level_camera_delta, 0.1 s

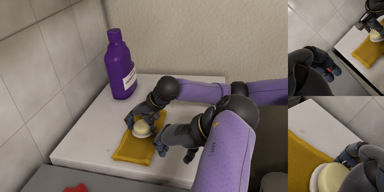R -77 548 649, -3 100 2, -87 -4 49, 72, tips 18 -4 105, 26 84 106, 7 84 106. L 18 429 404, -15 99 7, 88 17 -44, 40, tips 17 -13 105, 26 -68 106, 7 -68 106. Camera 580, -7 54 84, 99 13 0

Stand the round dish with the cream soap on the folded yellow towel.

R500499500500500500485t500525501i500483500m500491500 L500500500500500500501t500500500i500500500m500500500
